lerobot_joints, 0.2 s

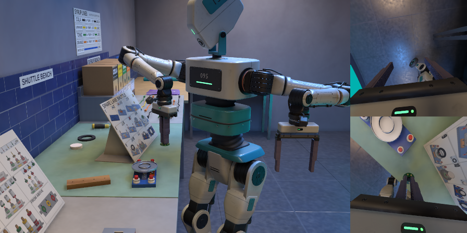R joints 110 22 -110 121 -80 71 -83, 330 -59 96, 0 -1 -100, -5 -100 1, 12. L joints 101 134 -98 138 -95 95 -127, 155 477 88, 1 0 -100, 75 -66 0, 111. Torso joints 386. Base. Camera 1202 1080 565, -61 -75 -24, -77 63 -1
{"right_j1.pos": 109.9, "right_j2.pos": 22.3, "right_j3.pos": -110.4, "right_j4.pos": 121.0, "right_j5.pos": -79.9, "right_j6.pos": 70.5, "right_j7.pos": -83.3, "right_grip.pos": 10, "left_j1.pos": 101.0, "left_j2.pos": 133.7, "left_j3.pos": -98.0, "left_j4.pos": 137.5, "left_j5.pos": -95.1, "left_j6.pos": 95.3, "left_j7.pos": -127.0, "left_grip.pos": 87, "t1.pos": 385.6, "forward.pos": 0.0, "left.pos": 0.0, "turn_left.pos": 0.0}

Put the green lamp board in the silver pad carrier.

{"right_j1.pos": 109.9, "right_j2.pos": 22.4, "right_j3.pos": -110.4, "right_j4.pos": 121.0, "right_j5.pos": -80.0, "right_j6.pos": 70.4, "right_j7.pos": -83.3, "right_grip.pos": 0, "left_j1.pos": 101.0, "left_j2.pos": 133.2, "left_j3.pos": -98.0, "left_j4.pos": 137.4, "left_j5.pos": -95.1, "left_j6.pos": 95.4, "left_j7.pos": -126.7, "left_grip.pos": 87, "t1.pos": 385.6, "forward.pos": 0.0, "left.pos": 0.0, "turn_left.pos": 1.2}
